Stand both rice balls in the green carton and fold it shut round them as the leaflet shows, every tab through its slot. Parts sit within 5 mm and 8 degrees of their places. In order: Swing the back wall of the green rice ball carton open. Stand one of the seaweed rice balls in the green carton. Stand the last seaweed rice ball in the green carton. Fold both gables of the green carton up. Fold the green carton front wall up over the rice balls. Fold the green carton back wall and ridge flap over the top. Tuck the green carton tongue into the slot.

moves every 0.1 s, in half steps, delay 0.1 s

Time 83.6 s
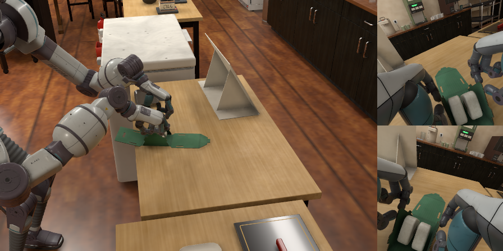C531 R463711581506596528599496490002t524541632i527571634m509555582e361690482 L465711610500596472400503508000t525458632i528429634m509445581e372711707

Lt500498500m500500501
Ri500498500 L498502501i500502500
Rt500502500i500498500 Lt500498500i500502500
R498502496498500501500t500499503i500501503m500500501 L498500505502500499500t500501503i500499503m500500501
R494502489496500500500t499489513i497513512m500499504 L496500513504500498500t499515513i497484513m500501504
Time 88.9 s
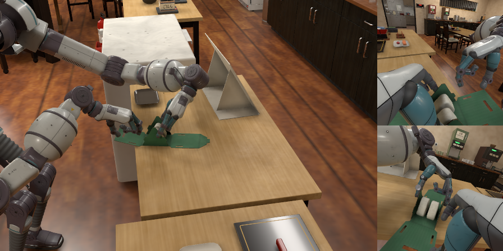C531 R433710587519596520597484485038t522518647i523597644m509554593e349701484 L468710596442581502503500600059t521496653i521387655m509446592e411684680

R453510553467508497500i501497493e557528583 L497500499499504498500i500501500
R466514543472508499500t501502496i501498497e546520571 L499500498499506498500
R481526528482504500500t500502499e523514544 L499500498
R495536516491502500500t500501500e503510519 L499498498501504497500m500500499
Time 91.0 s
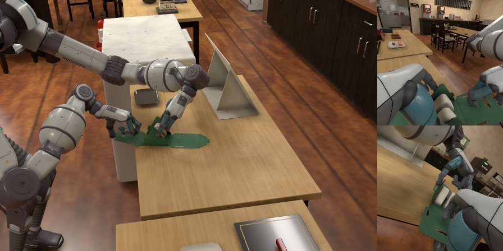C531 R431723598520598497597480488028t524525634i525592635m509554593e358704497 L467710596443582505509500600058t522495654i521387655m509446590e412683679

R508476503503468510500
R509476504502466508500
R512474505500464504500
R513472507501464502500e511458460
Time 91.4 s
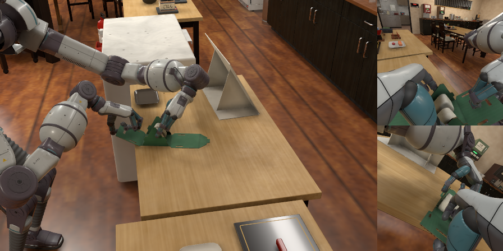C531 R432718599515599501599485508028t524525634i525592635m509554593e360699491 L467710596443582505509500600058t522495654i521387655m509446590e412683679

R512474505504464498500e507458458
R513474504504464495500e500460457 Lt499500500
R511476503505462493500e494464458
R513474503506462490500e491462457
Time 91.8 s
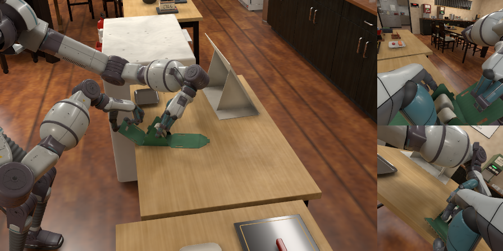C531 R435713601516599505593484533028t524525634i525592635m509554593e362691484 L467710596443582505509500600058t522495654i521387655m509446590e412683679

R513476500508464489500e490464458 Lt500499500
R516474501510464488500e489462461
R516478501511464490500t500500499e491460462
R516480501511462490500t499500499
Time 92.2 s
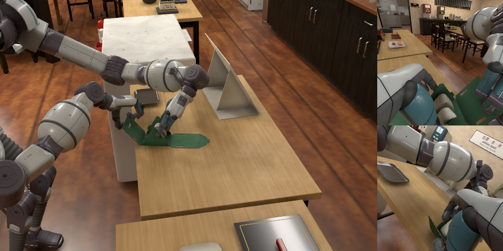C531 R438708602521597514579475556028t524525634i525592635m509554593e361683476 L467710596443582505509500600058t521495654i521387655m509446590e412683679

R514484502511462490500
R517482498512466492500
R522482495513474491500
R530482493515482490500
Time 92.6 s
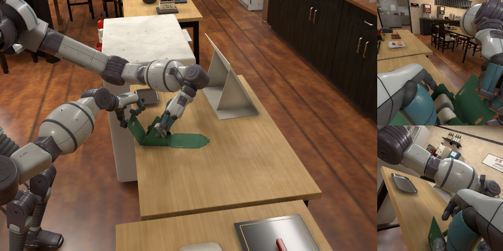C531 R442703603523594527558465573028t524525633i525592635m509554593e361672468 L467710596443582505509500600058t521495654i521387655m509446590e412683679

R537484492517486489500
R541484492520488490500
R544490493518488491500
R542496494512490494500t500501501e521464496
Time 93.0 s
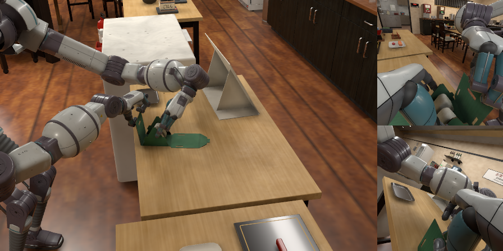C531 R450699602526587541547451574028t524525633i525592635m509554593e362667466 L467710596443582505509500600058t521495654i521387655m509446590e412683679

R527500495507494496500e515474499
Re504490500
hold
hold
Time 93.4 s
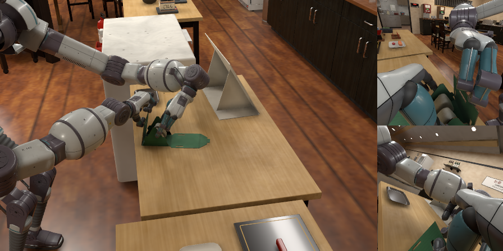C531 R455699602527585546543447573028t524525634i525592635m509554593e364663465 L467710596443582505509500600058t521495654i521387655m509446590e412683679

hold
R509502500500498500500
R520502499500496500500
R524502499500494500500
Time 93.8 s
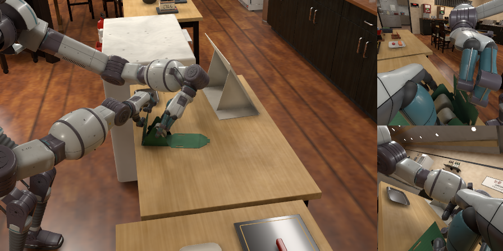C531 R456699602526585546542447574027t524525634i525592635m509554593e365662466 L467710596443582505509500600058t521495654i521387655m509446590e412683679

R521504498500494500500t501499499e517490507
R518506500500494500500
R517504498
R515504499500498500500
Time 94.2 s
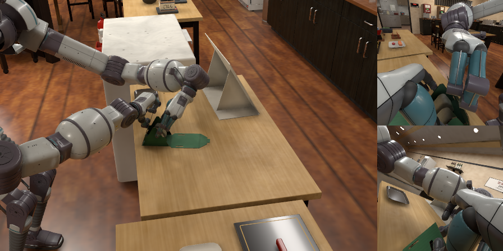C531 R460700602524585547539447575028t525525633i525592635m509554593e368662468 L467710596443582505509500600058t521495654i521387655m509446590e412683679

R512504498t499500500
R511504499 Lt501500500
R510502497
Lt500499500
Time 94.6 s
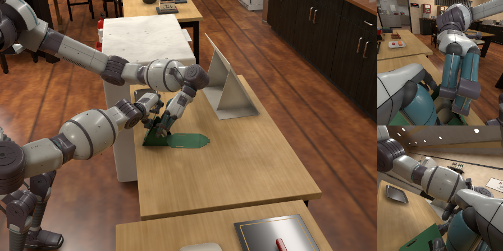C531 R462701601524585547539447575028t525525633i525592635m509554593e368663469 L467710596443582505509500600058t521495654i521387655m509446590e412683679

Rt499500501
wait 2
Rt498500500
Lt501500500
Lt500501500i500499500
hold
Lt500502500i500498500
Lt500502500i500498500
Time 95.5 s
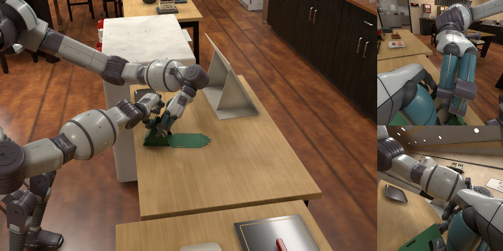C531 R463701601524585547539447575028t524525633i525592635m509554593e369663469 L467710596443582505509500600059t521495654i521386655m509446590e412683679

Lt500507500i500495500m500500501
Lt500508500i500494500m500500502
Rt500499500
Lt500503500
L507494501m500500501
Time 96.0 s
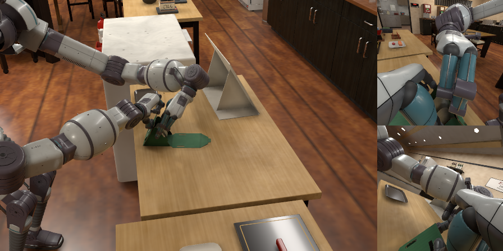C531 R463701601524585547539447575028t524525633i525592635m509554593e369663469 L467710596443582505509500600071t521504654i521379655m509446592e412683679

L520482499
L533468494
L542462494
Rt501500500 L548464493500500496500t500498500i500502500
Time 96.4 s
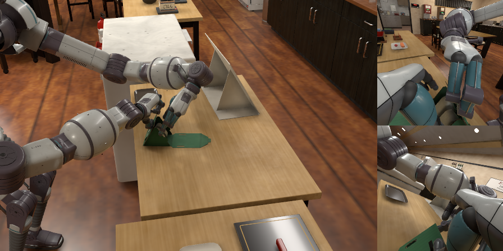C531 R463701601524585547539447575029t524524633i525592635m509554593e369663469 L473704595443582505509500600072t521505654i521379655m509446593e416678675

L547474496499500489500t500494500i500506500
L548488498498500479500t500492500i500509500e517468498
L550500497497500468500t500490500i500510500
L551506498497500463500t500490500i500510500
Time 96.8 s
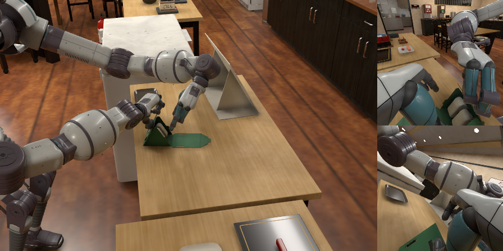C531 R463701601524585547539447575028t524524633i525592635m509554593e369663469 L483701594452588504508500600061t522498654i521387655m509446593e420672672

L552510496494500463500t500491498i500510494
L554510495493500461500t500492494i501510489
L555512494495498460500t501491487i502509485
L554512495496498462500t502490483i503508486
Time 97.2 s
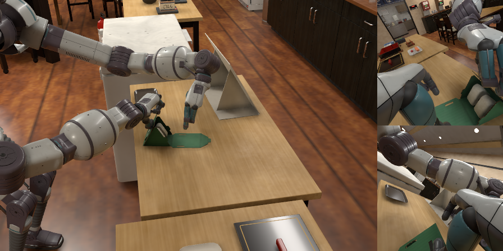C531 R463701601524585547539447575028t524524633i525592635m509554593e369663469 L495703593478597501509501600041t522485650i522402646m509446593e420670674

L549514495496500462500t502493486i502508492
L543516496495500464500t501493492i501503496
L537522497495500469500i500503499
L534528496495500478500i500503500
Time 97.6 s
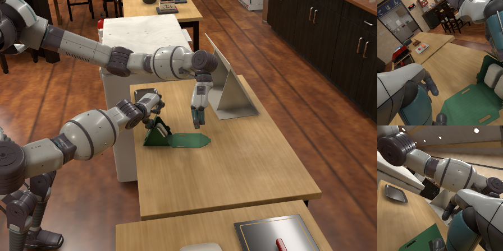C531 R463701601524585547539447575028t524524633i525592635m509554593e369663469 L508707592506600498509501600025t524474633i525411635m509446593e419672677

L532536497
L530544498500498496500t500498500i500502500
L528546497t500499500
L523544497t501496499i501504498m500500498
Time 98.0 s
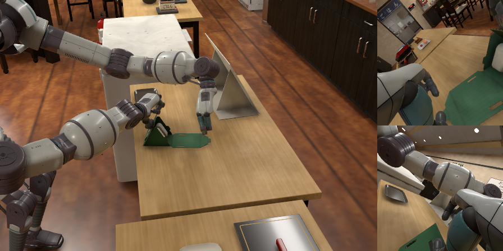C531 R463701601524585547539447575028t524524633i525592635m509554593e369663469 L514715592510599497508502600022t524472633i525414635m509446593e419673674

R500500500 L520538499t500498500i500501500m499500500
L512526498i500502500m499500500
L504512500i500498501m500500501
hold
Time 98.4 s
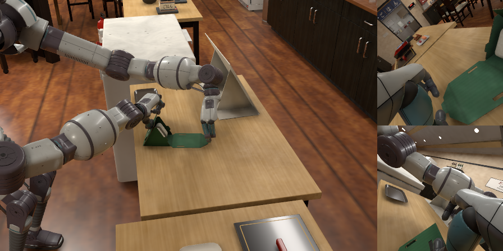C531 R463701601524585547539447575028t524524633i525592635m509554593e369663469 L518722591510599497508502600019t524470633i525416635m508446592e420673669

hold
L503510501
L505522502
L504524500
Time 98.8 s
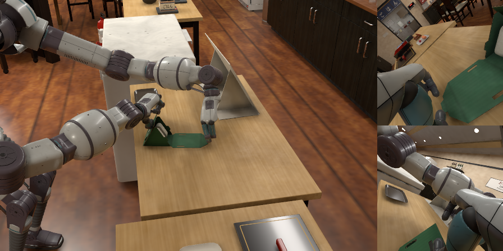C531 R463701601524585547539447575028t524524633i525592635m509554593e369663469 L518723592511599497508502600019t524470633i526414635m508446593e419673669

L504518500
L503512501
L500508500
hold
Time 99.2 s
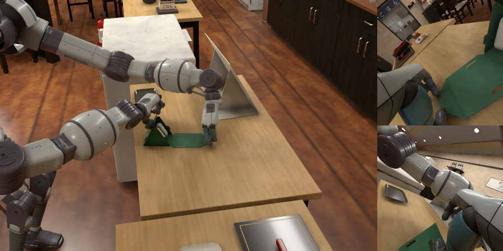C531 R463701601524585547539447575028t524524633i525592635m509554593e369663469 L519727592511599497508502600019t524470633i526414635m508446593e419674667

hold
L500502500
Li499500500
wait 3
L500504500
Lt500499500i500501500
Lt500495500i500504500
Li500504501
Li500504501
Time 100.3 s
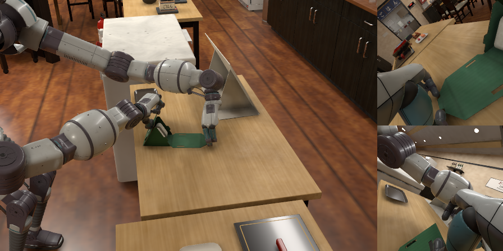C531 R463701601524585547539447575028t524524633i525592635m509554593e369663469 L519727592511599497508502600016t524467633i526417634m508446593e419674667

Lt500498500i500504501
Li501505500
Lt500498500i501505500
Lt500498500i501505500
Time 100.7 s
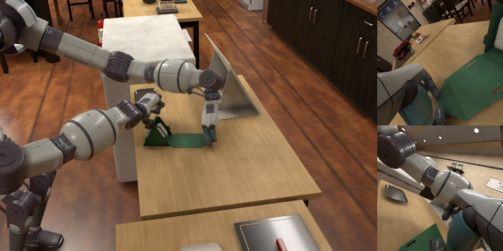C531 R463701601524585547539447575028t524524633i525592635m509554593e369663469 L518727592511599497508502600010t524464633i526422635m508446593e419674667

Lt500497500i500499500
Lt500501500i499500500
Lt500499499i500502499m500500498
Li500504499m500501496
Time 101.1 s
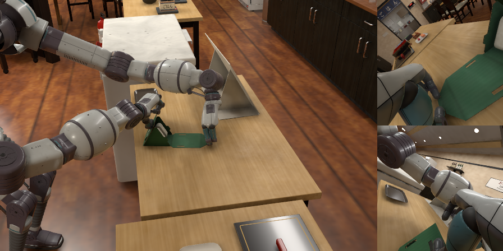C531 R463701601524585547539447575028t524524633i525592635m509554593e369663469 L518727592511599497508502600008t524463633i526423635m508446592e419674667

Lt500498499
Lt500497499m500500496
Lm500500496
Lm500500496
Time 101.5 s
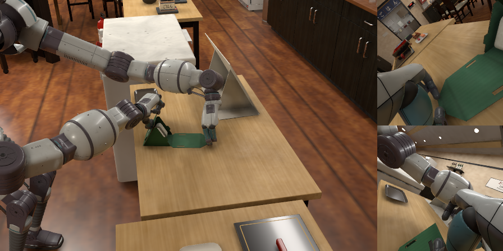C531 R463701601524585547539447575028t524524633i525592635m509554593e369663469 L518727592511599497508502600008t524463633i526423635m509446587e419674667

Lm500500496
hold
Lm500499497
L501502502499500498500
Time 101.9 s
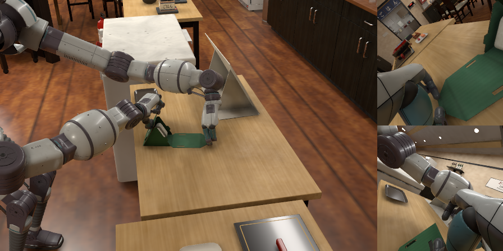C531 R463701601524585547539447575028t524524633i525592635m509554593e369663469 L518727592511599497508502600008t524463633i526423635m509446583e419674667

L499498503499498485500e487518536
L496496505499498471500
L493494504497498463500
R497500499 L492494502495500460500
